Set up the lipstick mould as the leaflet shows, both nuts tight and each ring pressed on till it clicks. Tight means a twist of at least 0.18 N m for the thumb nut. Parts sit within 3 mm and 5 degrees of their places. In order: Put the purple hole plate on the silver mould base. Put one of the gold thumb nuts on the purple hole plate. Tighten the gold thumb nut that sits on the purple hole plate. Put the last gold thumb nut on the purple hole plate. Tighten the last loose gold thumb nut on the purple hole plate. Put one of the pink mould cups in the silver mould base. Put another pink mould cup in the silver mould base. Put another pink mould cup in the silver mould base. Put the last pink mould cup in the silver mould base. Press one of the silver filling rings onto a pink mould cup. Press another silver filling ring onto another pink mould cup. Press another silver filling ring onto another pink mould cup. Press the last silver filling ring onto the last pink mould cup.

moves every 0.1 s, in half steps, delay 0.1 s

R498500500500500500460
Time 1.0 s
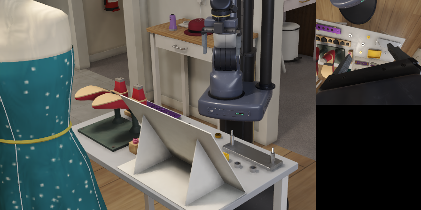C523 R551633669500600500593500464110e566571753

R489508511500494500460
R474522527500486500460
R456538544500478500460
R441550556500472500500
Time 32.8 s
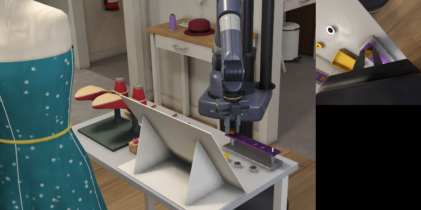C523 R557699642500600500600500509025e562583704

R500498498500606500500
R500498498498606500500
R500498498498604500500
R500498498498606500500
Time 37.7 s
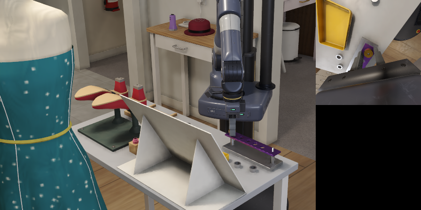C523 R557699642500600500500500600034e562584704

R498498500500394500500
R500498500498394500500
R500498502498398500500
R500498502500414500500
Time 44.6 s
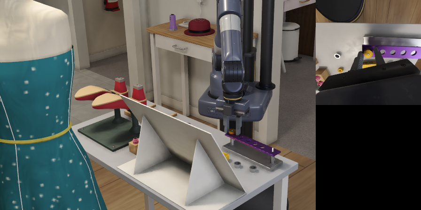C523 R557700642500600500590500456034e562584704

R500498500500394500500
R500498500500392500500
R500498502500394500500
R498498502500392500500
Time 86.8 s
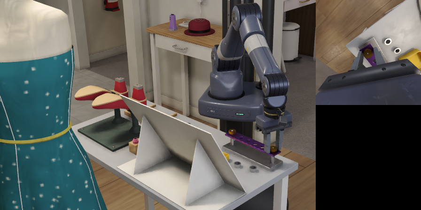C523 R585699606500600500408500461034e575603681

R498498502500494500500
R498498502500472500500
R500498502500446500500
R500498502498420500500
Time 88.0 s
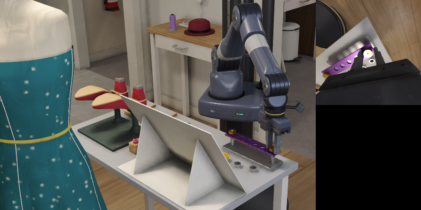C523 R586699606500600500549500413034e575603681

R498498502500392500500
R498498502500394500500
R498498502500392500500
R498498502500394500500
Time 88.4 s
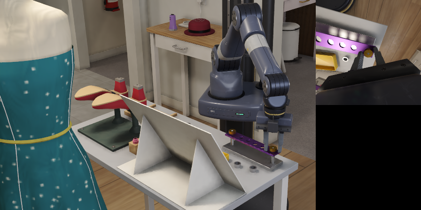C523 R586699606500600500597500477034e575603681

R498498502500394500500
R498498504500396500500
R498498504500396500500
R498496502500392500500
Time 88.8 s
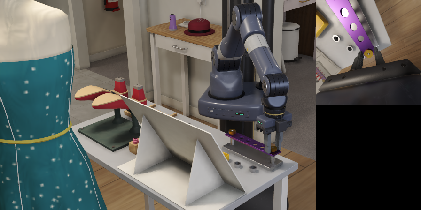C523 R586699606500600500584500554034e575603682

R498496502500394500500
R500498502500394500500
R500498502500396500500
R500498502500394500500
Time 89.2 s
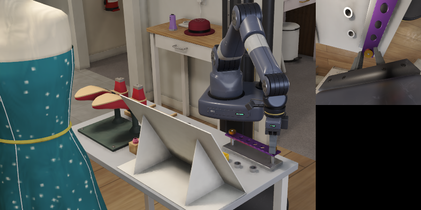C523 R586699606500600500518500598034e575603682

R498498502500394500500
R498500502500394500500
R498500502500396500500
R500498502500396500500
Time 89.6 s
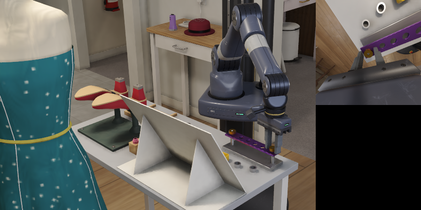C523 R586700606500600500441500581034e575603681

R500496502500398500500
R498498502500410498500
R498498502500432498500
R498498502500462500500
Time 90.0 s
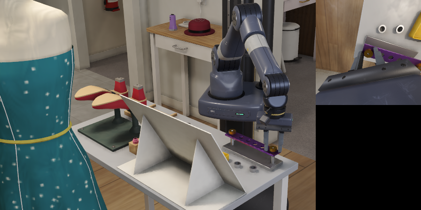C523 R586699606500600500403500523034e575603681

hold
hold
R498498502498500500486
hold
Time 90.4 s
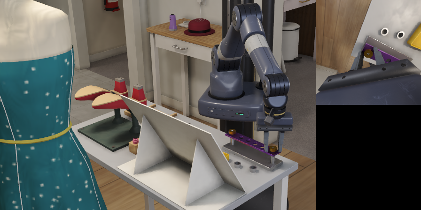C523 R586699606500600500401500512034e575603681

hold
hold
R498498502500506500500
R498496502500528500494
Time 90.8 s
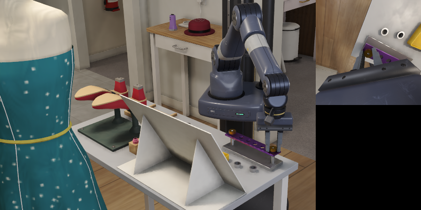C523 R586699606500600500401500513025e575603682

R498496502500554500500
R498498502500578500500
R498498502500598500500
R498498502500606500500
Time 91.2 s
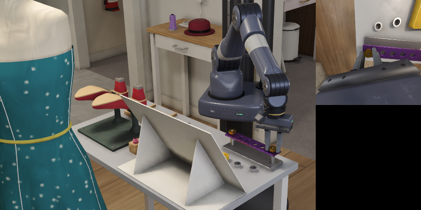C523 R586699606500600500417500556025e575603681

R498498502500608500500
R498498502500608500500
R498498502500606500500
R498498502500606500500
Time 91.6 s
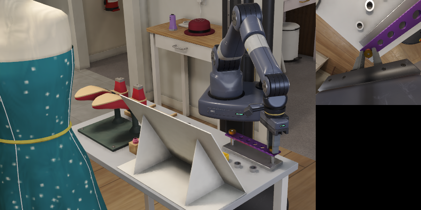C523 R586699606500600500485500599025e575603681

R498498502500604500500
R500496502500606500500
R500496502500606500500
R500496502500608500500
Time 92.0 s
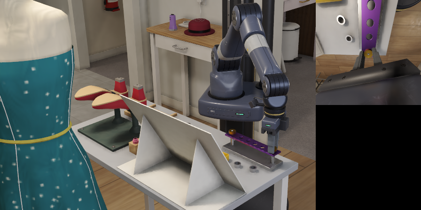C523 R586700606500600500560500580025e575603681

R500496500500608500500
R500496500500606500500
R498498500498606500500
R498498500498604500500
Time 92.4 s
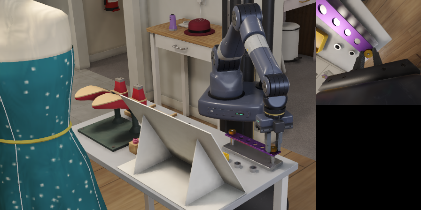C523 R586700606500600501599500511025e575603681

R498498500498608500500
R498498500500606500500
R498498500500606500500
R498498500500606500500
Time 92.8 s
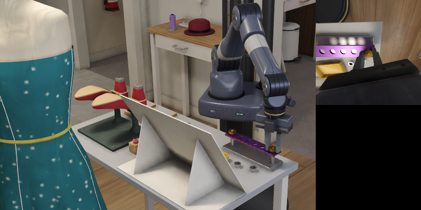C523 R586700606500600501576500435025e575603681

R498498500500604502500
R496498502500604502500
R496498502500608500500
R496498502500608500500
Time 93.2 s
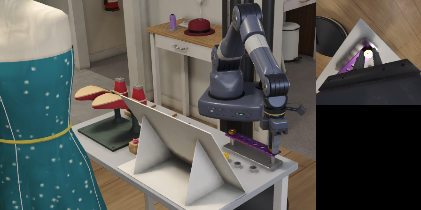C523 R586700606500600500506500400025e575603681

R498498502500608500500
R496498502500608502500
R496498502500604502500
R496498502500588500500
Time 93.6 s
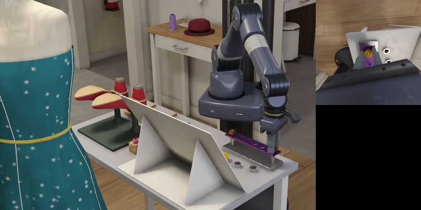C523 R586700606500600500432500427025e575603681

R498498502500568500500
R498498502500538500500
hold
R498498502500502500500
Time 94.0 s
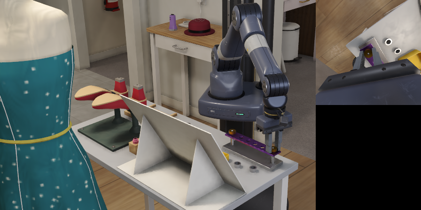C523 R586700606500600500408500461025e575603681

hold
hold
R498498502500500500514
R498498502500500500509
hold
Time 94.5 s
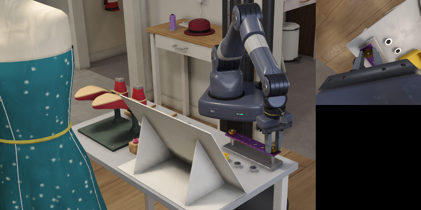C523 R586700606500600500408500461032e575603681

hold
R498498504500496500500
R498498504500474500500
R498498502500446500500
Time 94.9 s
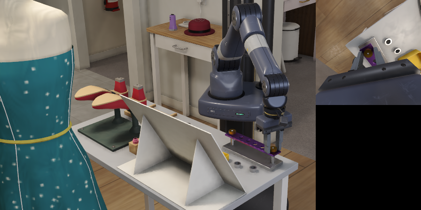C523 R585700606500600500409500458034e575603681

R500498502500420500500
R500498502500404500500
R498498502498398500500
R498498502500398500500
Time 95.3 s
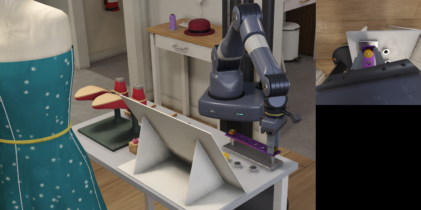C523 R586700606500600500452500412034e575603681

R498498502500396500500
R498498502500396500500
R498498502500396500500
R498498502500396498500
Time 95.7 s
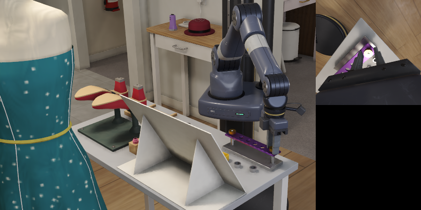C523 R585700606500600500529500404034e575603681

R498498502500396498500
R498496502500396500500
R498496502500396500500
R498498502500396500500
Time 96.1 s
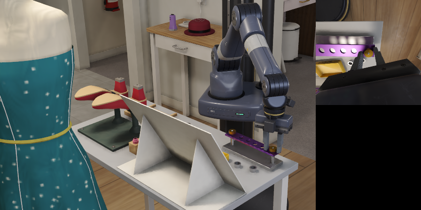C523 R585700606500600500589500454034e575603681

R498498502500396500500
R500498502500396500500
R500498502500396500500
R498498502500400500500
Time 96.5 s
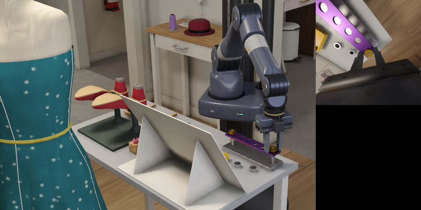C523 R585700606500600500595500532034e575603681

R498498502500414500500
R498498504500436500500
R500498504500462500500
hold
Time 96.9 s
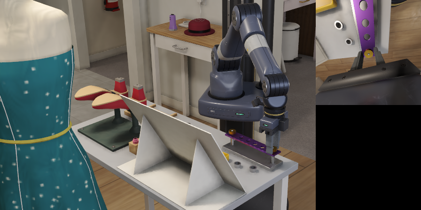C523 R585700606500600501562500579034e575603681

hold
hold
R498498502498500500486
hold
hold
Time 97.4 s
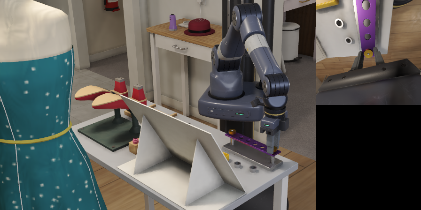C523 R586700606500600500560500580028e575603682

hold
R498498502500514500500
R498496500500538500494
R496498500500562500500
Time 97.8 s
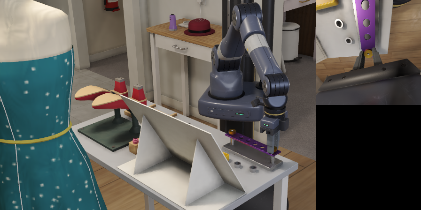C523 R586700606500600500563500577025e575603682

R498498500500584498500
R498498500500596500500
R496498500500600500500
R496498500500600500500
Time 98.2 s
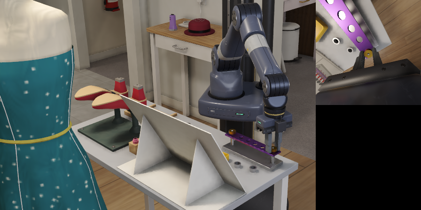C523 R586700606500600500596500530025e575603681

R498498500498600500500
R498498498498600500500
R498498498500600500500
R498498498500600500500
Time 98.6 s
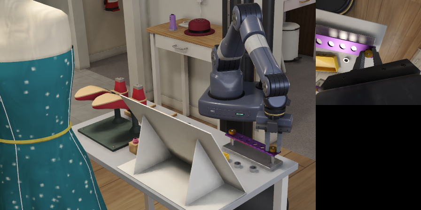C523 R586700606500600501589500455025e575603681

R498498498498598500500
R496498498498590502500
R496498500498574502500
R496498500498566500500
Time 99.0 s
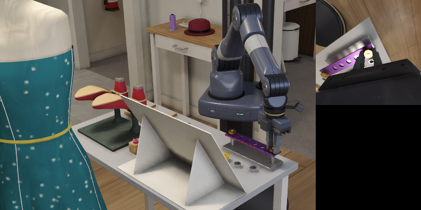C523 R586700606500600501537500407025e575603681

R494498501500562500500
R494498501500560500500
R496498500498554500500
R498498502498538500500
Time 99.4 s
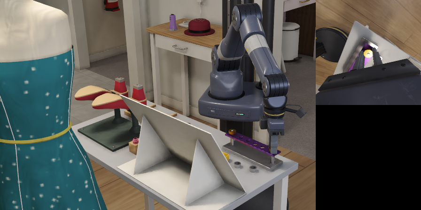C523 R585700606500600501491501400026e575603681

R500498502500518500504
hold
hold
hold
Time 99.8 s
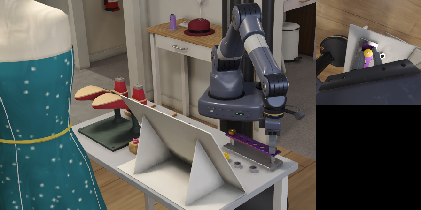C523 R585700606500600500474500403025e575603681

hold
R498498500500516500500
R498496500500530500500
R498498502498534500500
R500498502498532500500
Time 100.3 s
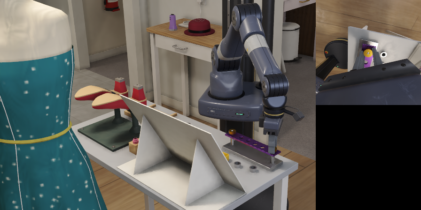C523 R585700607500600501461501408025e575603681

R500498502500520500500
R498498502500508500500
hold
R498498502500502500504
R498498502500504500500
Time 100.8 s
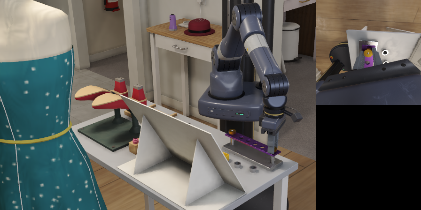C523 R585700607500600500450500413025e575603682

R498498502500518500500
R500498502500532500500
R500498502500526500500
hold
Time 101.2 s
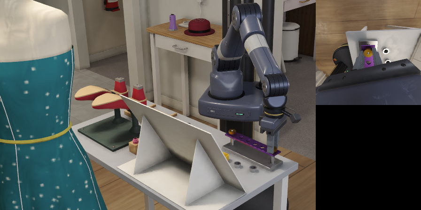C523 R585700607500600500440500420025e575603681

hold
R498498502498500500515
R498498502498500500513
hold
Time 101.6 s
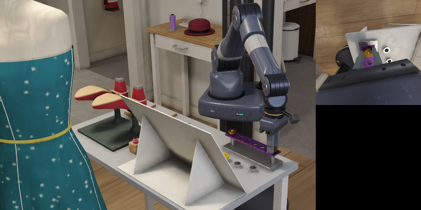C523 R585700606500600500437500422029e575603682

hold
R498494502
R494472505
R485450510500498500500
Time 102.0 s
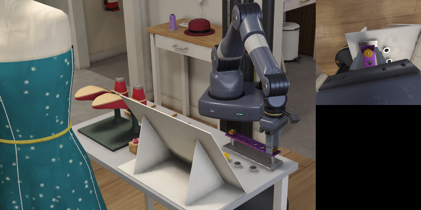C523 R585699606500600500437500422038e575603682

R456452522500492500500
R429472537500484500500
R410486545500480500500
R402494548502480500500
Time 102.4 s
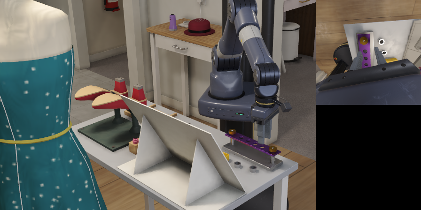C523 R576691611500600500442499419038e570596688

R402498548502480500500
R402500548500480500500
R402498548500480500500
R402496550500480500500
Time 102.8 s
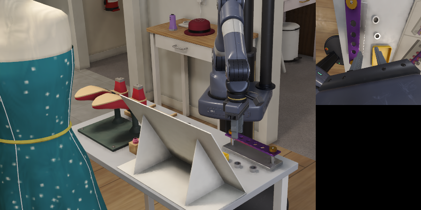C523 R555691621500600500456500410038e561590695

R406496547500480500500
R410496547500480502500
R402498550500480502500
R397498552500480500500
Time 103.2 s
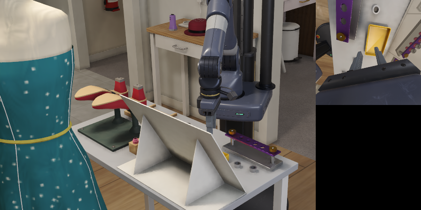C523 R534690632500600500470500405038e552586701

R396498550500480500500
R400498550500480502500
R407498551500480502500
R407496551500478500500
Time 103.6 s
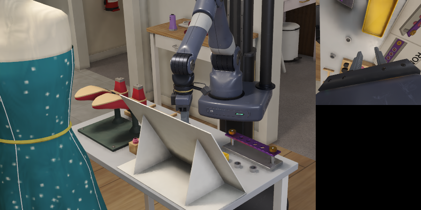C523 R512690643500600500485500401038e543585706

R406498549500480500500
R406504545502480502500
R421522538502484502500
R442536526500488502500
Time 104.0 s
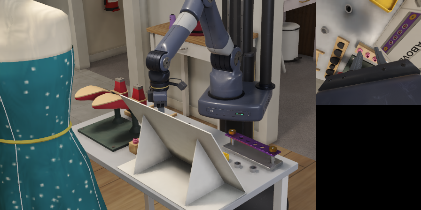C523 R491690653501600500501500400038e534586710

R469536513
R490524505
R500512502500500500500
R502502502
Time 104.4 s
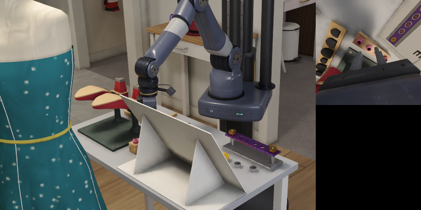C523 R483697657500600500506500400038e529590709

hold
hold
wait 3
R502500500
hold
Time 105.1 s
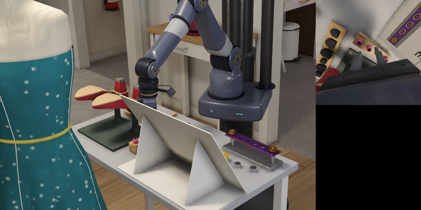C523 R483698657500600500506500400038e529590709

hold
hold
R502514500
R504530500
R504532500
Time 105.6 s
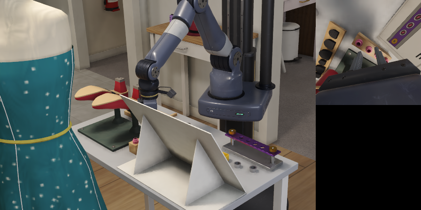C523 R484700657500600500506500400038e528590708

R502524498
R502514500
hold
hold
